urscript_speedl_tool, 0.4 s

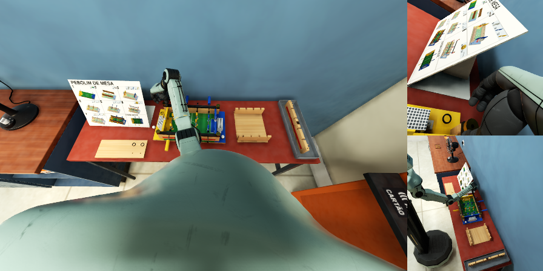R -279 694 620, 0 100 0, -89 0 45, 45, tips 17 21 149, 31 85 150, 8 86 150, -13 48 80. Base. Head 10 62. Camera 807, 0 88 47, 100 0 0

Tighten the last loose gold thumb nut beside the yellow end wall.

speedl(in_tool([0.013, 0.018, 0.000, 0.00, 0.00, 0.00]), a=5)
rq_move(190)
set_thumb([0.004, 0.011, 0.000])
set_index([0.000, 0.000, 0.000])
set_middle([0.000, 0.000, 0.000])
set_ring([0.000, 0.000, 0.000])
set_base([0.000, 0.000, 0.000])
set_head([0.00, 0.00])
